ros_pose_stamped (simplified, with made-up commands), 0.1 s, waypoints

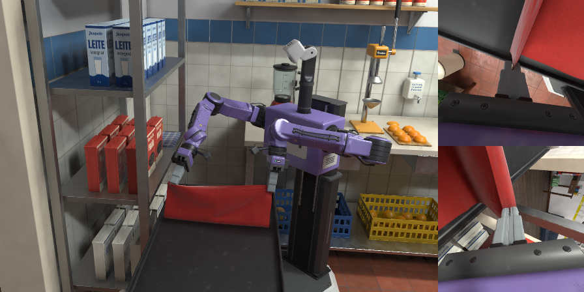R 743 -34 997, 72 34 -61, 46 43 78, 2. L 499 228 1000, 24 11 -96, -60 -77 -23, 2. Camera 1513 1101 1651, -61 -71 -35, -76 65 3
right_pose: {position: {x: 0.7429, y: -0.0337, z: 0.9969}, orientation: {x: 0.404, y: 0.800, z: 0.350, w: 0.272}}
right_gripper: {position: 0.0018}
left_pose: {position: {x: 0.4990, y: 0.2281, z: 1.0000}, orientation: {x: -0.935, y: 0.329, z: -0.097, w: 0.092}}
left_gripper: {position: 0.0018}

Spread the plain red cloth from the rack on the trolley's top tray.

right_pose: {position: {x: 0.6899, y: -0.0802, z: 0.9869}, orientation: {x: 0.381, y: 0.849, z: 0.279, w: 0.237}}
right_gripper: {position: 0.0043}
left_pose: {position: {x: 0.4459, y: 0.1815, z: 0.9900}, orientation: {x: -0.929, y: 0.343, z: -0.079, w: 0.118}}
left_gripper: {position: 0.0043}
